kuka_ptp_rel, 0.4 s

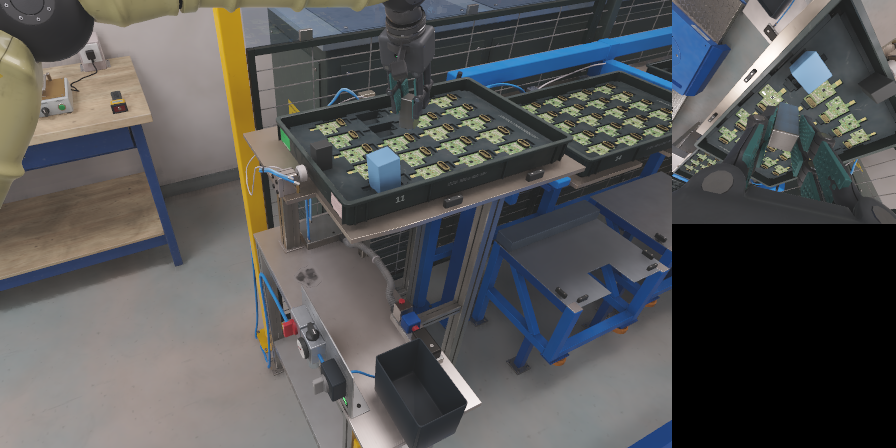R joints 142 10 -48 63 31 -69 -35, 811 -698 627, 30 -8 -95, 24 97 -1, 30. Torso joints 680. Camera -2 -836 1007, 72 25 -64, 33 -94 0

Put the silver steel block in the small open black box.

PTP_REL {A1 6.85, A2 4.40, A3 0.80, A4 9.00, A5 -3.35, A6 3.11, A7 -18.27}
GRIP(17.6)
